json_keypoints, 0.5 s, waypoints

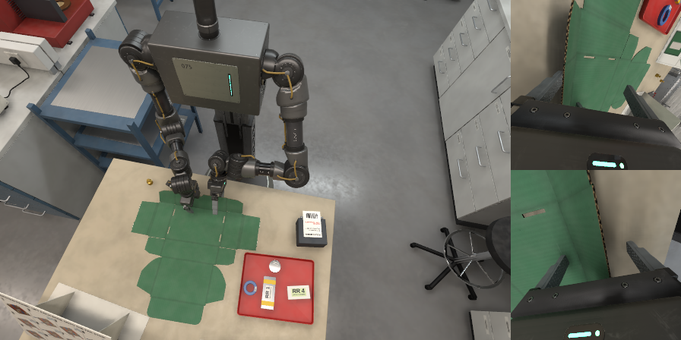R 390 -84 878, -5 0 -100, -100 -5 5, 106. L 413 52 954, 60 4 -80, 80 5 60, 110. Base. Camera 755 279 2036, -44 -8 -89, -19 98 0
{"right": {"points": [396.5, -83.9, 997.9, 453.3, -80.2, 874.8, 327.2, -86.8, 881.3]}, "left": {"points": [341.3, 47.3, 1050.7, 464.9, 54.8, 993.2, 360.8, 48.7, 915.6]}, "base": [0.0, 0.0, 0.000]}

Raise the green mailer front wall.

{"right": {"points": [397.6, -84.0, 991.1, 452.3, -81.4, 869.0, 334.0, -87.5, 873.4]}, "left": {"points": [342.3, 46.9, 1050.6, 466.1, 54.5, 993.7, 362.3, 48.3, 915.6]}}
